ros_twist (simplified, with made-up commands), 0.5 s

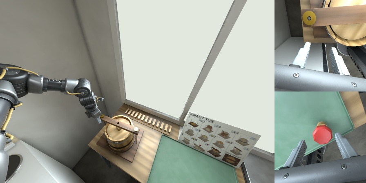R 130 -478 108, 0 0 -100, -66 -75 0, 66. L 499 330 294, 0 0 -100, -56 -83 0, 44. Base. Camera 135 7 861, 78 7 -62, 9 -100 0

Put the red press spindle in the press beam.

right_twist: {linear: {x: -0.009, y: -0.013, z: -0.005}, angular: {x: 0.00, y: 0.00, z: 0.02}}
right_gripper: {position: 0.066}
left_twist: {linear: {x: 0.000, y: 0.000, z: 0.000}, angular: {x: 0.00, y: 0.00, z: 0.00}}
left_gripper: {position: 0.044}
cmd_vel: {linear: {x: 0.000, y: 0.000}, angular: {z: 0.000}}
